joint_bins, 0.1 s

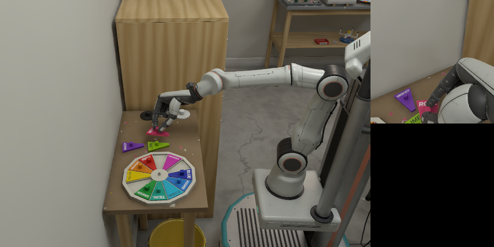R joints 10 -18 120 5 31 27, 612 -21 80, 42 45 -79, 75 -66 2, 1, tips 22 49 176, 23 80 178, 9 63 92, -14 60 82, -31 59 74. Torso joints 200. Camera 457 1069 881, 3 -81 -58, -100 -4 0

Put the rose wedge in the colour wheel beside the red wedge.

121 126 130 101 129 161 0 128 128 128 128 127 127 128 129 127 128 128 127 128 128 127 128
